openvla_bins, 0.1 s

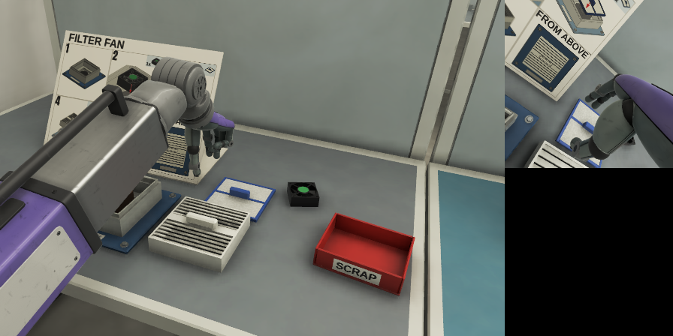R -95 -15 840, -3 86 51, 33 -48 81, 62, tips 15 10 122, 24 88 123, 6 85 123, -9 31 77, -18 32 69. Base. Camera 514, 5 -86 -50

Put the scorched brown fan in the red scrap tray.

109 130 124 128 129 129 201 128 128 128 128 128 128 128 128 128 128 128 128 128 128 129 128 128 128
